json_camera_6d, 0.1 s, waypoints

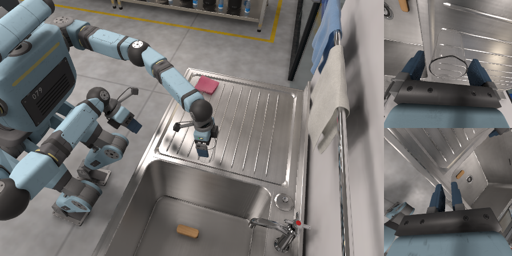R -212 -3 1043, 61 57 56, 57 17 -80, 17. L 57 59 1063, 15 67 73, 29 -73 62, 92. Camera 1831, 0 -65 -76
{"right": {"position": [-0.212, -0.003, 1.043], "rotation": [0.551, -0.806, 0.219, 0.572, 0.174, -0.801], "gripper": 0.017}, "left": {"position": [0.057, 0.059, 1.063], "rotation": [-0.945, -0.121, 0.305, 0.293, -0.731, 0.616], "gripper": 0.092}}

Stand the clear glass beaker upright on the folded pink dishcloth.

{"right": {"position": [-0.212, -0.002, 1.042], "rotation": [0.545, -0.808, 0.223, 0.574, 0.166, -0.802], "gripper": 0.017}, "left": {"position": [0.058, 0.075, 1.081], "rotation": [-0.945, -0.121, 0.305, 0.293, -0.730, 0.617], "gripper": 0.092}}
